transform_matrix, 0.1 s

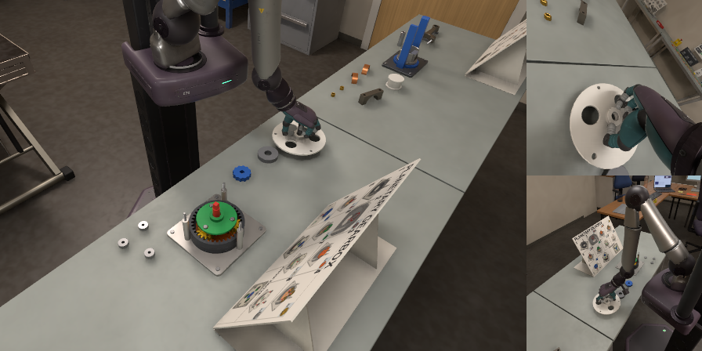R 306 250 808, 0 0 -100, 52 85 0, 18, tips 17 24 107, 17 69 108, 6 45 63, -10 41 57, -21 41 52. Base. Camera 941 -363 1518, -56 43 -71, 56 83 7
matrix: -0.852 0.523 0.000 0.306 0.523 0.852 -0.004 0.250 -0.002 -0.004 -1.000 0.808; gripper: 0.018; thumb: 0.017 0.024 0.107; index: 0.017 0.069 0.108; middle: 0.006 0.045 0.063; ring: -0.010 0.041 0.057; little: -0.021 0.041 0.052
base: 0.000 0.000 0.000

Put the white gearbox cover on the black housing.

matrix: -0.765 0.645 -0.002 0.327 0.645 0.765 -0.005 0.224 -0.002 -0.005 -1.000 0.854; gripper: 0.003; thumb: 0.018 0.033 0.103; index: 0.019 0.059 0.104; middle: 0.006 0.045 0.062; ring: -0.011 0.042 0.056; little: -0.021 0.042 0.051
